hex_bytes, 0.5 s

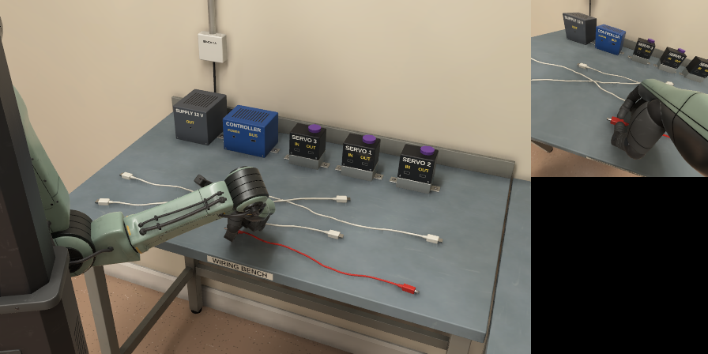R -70 838 1078, -32 94 12, 47 5 88, 0, tips 21 42 128, 25 67 132, 8 54 76, -13 50 68. Base. Camera 861, 0 54 84, 100 0 0

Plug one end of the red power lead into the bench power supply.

CF974492486584CB0DFFF80080080080080080080080080080080C7F6800800800
